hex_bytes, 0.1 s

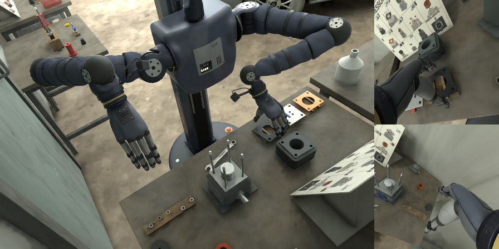R -200 560 444, 0 100 0, 52 0 -85, 96, tips 15 -12 123, 21 106 124, 4 106 125, -13 107 122, -28 104 102. L 178 859 717, -1 100 -1, -65 0 76, 96, tips 16 12 123, 21 -106 124, 4 -106 125, -13 -107 122, -28 -104 102. Base. Camera 894, -12 74 66, 99 16 0

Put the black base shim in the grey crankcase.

8008008008008008000008008008008008008008008008008008008008008008007FC800835800800800000800800800800800800800800800800800800800800800800800800
